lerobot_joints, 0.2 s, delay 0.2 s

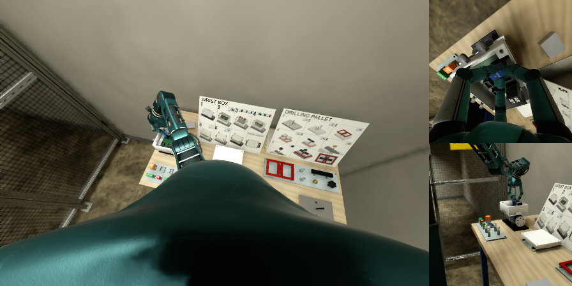R joints -25 41 57 40 -91 102, 523 288 147, -1 0 -100, 29 -96 0, 12, tips 0 -16 152, 11 6 151, -13 7 152. Torso joints 826. Base. Camera 93 1 853, 45 1 -89, 1 -100 0
{"j1.pos": -25.3, "j2.pos": 40.9, "j3.pos": 56.9, "j4.pos": 39.7, "j5.pos": -90.8, "j6.pos": 101.6, "grip.pos": 8, "thumb_x.pos": 0.0, "thumb_y.pos": -16.1, "thumb_z.pos": 151.5, "index_x.pos": 10.7, "index_y.pos": 6.2, "index_z.pos": 151.1, "middle_x.pos": -12.9, "middle_y.pos": 7.4, "middle_z.pos": 151.6, "t1.pos": 826.1, "forward.pos": 0.0, "left.pos": 0.0, "turn_left.pos": 0.0}

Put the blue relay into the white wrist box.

{"j1.pos": -25.3, "j2.pos": 40.8, "j3.pos": 57.3, "j4.pos": 39.7, "j5.pos": -90.9, "j6.pos": 101.7, "grip.pos": 13, "thumb_x.pos": 0.0, "thumb_y.pos": -21.2, "thumb_z.pos": 151.4, "index_x.pos": 15.8, "index_y.pos": 9.6, "index_z.pos": 151.0, "middle_x.pos": -17.6, "middle_y.pos": 10.4, "middle_z.pos": 151.9, "t1.pos": 826.2, "forward.pos": 0.0, "left.pos": 0.0, "turn_left.pos": 0.0}
